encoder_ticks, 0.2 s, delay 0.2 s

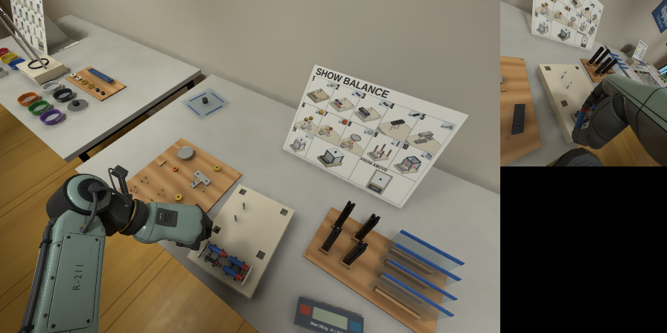R joints -68 5 88 -37 -98 96, 351 337 105, 0 1 -100, 85 -53 0, 28, tips 18 24 148, 19 89 150, 8 54 76, -14 52 67. Torso joints 790. Base. Camera 347 68 661, 34 50 -79, 80 -60 -3
1275,2102,3053,1629,933,3146,28,18,24,148,19,89,150,8,54,76,-14,52,67,790,0,0,2048

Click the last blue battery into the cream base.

1304,2129,3014,1650,852,3273,13,20,31,147,20,81,149,8,54,76,-14,52,68,790,0,0,2048
